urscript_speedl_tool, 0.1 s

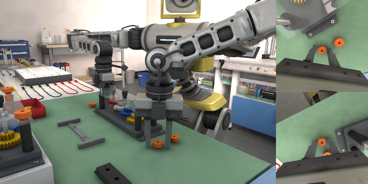R -136 269 870, 0 100 0, 45 0 -89, 38. L 50 268 514, 0 100 0, 99 1 -11, 38. Base. Camera 285, 0 26 97, 100 0 0

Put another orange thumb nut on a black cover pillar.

speedl(in_tool([-0.004, -0.001, 0.006, 0.00, 0.00, 0.00]), a=5) # right
rq_move(167) # right
speedl(in_tool([-0.002, -0.003, 0.008, -0.01, 0.00, 0.08]), a=5) # left
rq_move(167) # left
set_base([0.000, 0.000, 0.00])
